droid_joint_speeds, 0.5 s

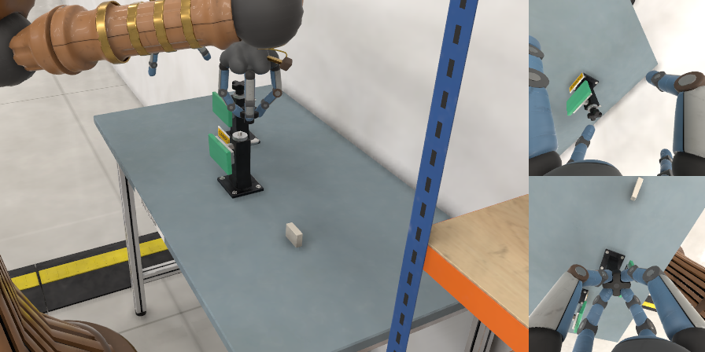R joints 42 102 -95 116 99 -80 -82, 594 -124 241, -1 0 -100, -91 41 0, 24, tips 0 -22 177, 22 -1 178, 0 21 178, -21 -1 178. L joints 69 108 -97 139 62 -66 -10, 619 296 268, 54 6 -84, -2 100 6, 141, tips 0 81 179, 146 0 157, 0 -80 179, -146 0 157. Torso joints 381. Base. Camera 45 -1270 826, 39 76 -52, 89 -45 2

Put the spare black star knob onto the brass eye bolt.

[-0.21, -0.05, -0.01, -0.09, -0.04, -0.02, -0.15, 0.96, 0.000, 0.000, 0.000, 0.001, 0.002, 0.002, -0.002, 0.000, 0.000, 0.000, 0.002, 0.000, 0.00, 0.00, 0.00, 0.00, 0.00, 0.00, 0.00, 0.28, 0.000, 0.000, 0.000, 0.000, 0.000, 0.000, 0.000, 0.000, 0.000, 0.000, 0.000, 0.000, 0.000, 0.000, 0.000, 0.000]
